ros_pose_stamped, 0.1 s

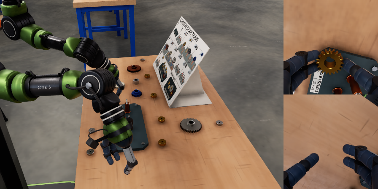R 454 -394 127, 0 0 -100, -59 81 0, 40, tips 0 -29 145, 12 28 147, -12 28 146. L 423 52 58, 0 0 -100, 98 20 0, 35, tips 0 26 145, 12 -27 146, -12 -26 146. Base. Camera 469 -949 698, 7 84 -53, 99 -10 -2
right_pose: {position: {x: 0.4541, y: -0.3944, z: 0.1275}, orientation: {x: 0.310, y: -0.951, z: 0.001, w: 0.002}}
right_gripper: {position: 0.0398}
right_thumb: {thumb_x: 0.0000, thumb_y: -0.0287, thumb_z: 0.1450}
right_index: {index_x: 0.0115, index_y: 0.0284, index_z: 0.1465}
right_middle: {middle_x: -0.0115, middle_y: 0.0280, middle_z: 0.1460}
left_pose: {position: {x: 0.4226, y: 0.0524, z: 0.0577}, orientation: {x: -0.634, y: -0.773, z: 0.000, w: 0.001}}
left_gripper: {position: 0.0355}
left_thumb: {thumb_x: 0.0000, thumb_y: 0.0263, thumb_z: 0.1450}
left_index: {index_x: 0.0115, index_y: -0.0266, index_z: 0.1463}
left_middle: {middle_x: -0.0115, middle_y: -0.0259, middle_z: 0.1463}
base: {forward: 0.0000, left: 0.0000, turn_left: 0.000}

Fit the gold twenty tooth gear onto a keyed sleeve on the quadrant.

right_pose: {position: {x: 0.4539, y: -0.3946, z: 0.1275}, orientation: {x: 0.310, y: -0.951, z: 0.000, w: 0.002}}
right_gripper: {position: 0.0399}
right_thumb: {thumb_x: 0.0000, thumb_y: -0.0288, thumb_z: 0.1450}
right_index: {index_x: 0.0115, index_y: 0.0287, index_z: 0.1465}
right_middle: {middle_x: -0.0115, middle_y: 0.0279, middle_z: 0.1461}
left_pose: {position: {x: 0.4231, y: 0.0521, z: 0.0588}, orientation: {x: -0.634, y: -0.774, z: 0.000, w: 0.000}}
left_gripper: {position: 0.0202}
left_thumb: {thumb_x: 0.0000, thumb_y: 0.0152, thumb_z: 0.1422}
left_index: {index_x: 0.0115, index_y: -0.0172, index_z: 0.1442}
left_middle: {middle_x: -0.0115, middle_y: -0.0167, middle_z: 0.1440}
